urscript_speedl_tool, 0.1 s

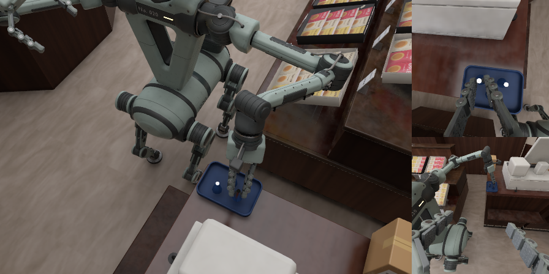R -365 520 639, 75 59 -32, -50 17 -85, 116. L 79 747 315, -6 93 -37, -99 0 15, 19. Camera 1623, 0 85 53, 100 0 0

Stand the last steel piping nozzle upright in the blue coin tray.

speedl(in_tool([0.000, 0.000, 0.000, 0.00, 0.00, 0.00]), a=5) # right
rq_move(0) # right
speedl(in_tool([-0.021, -0.001, 0.056, 0.00, 0.00, 0.00]), a=5) # left
rq_move(229) # left
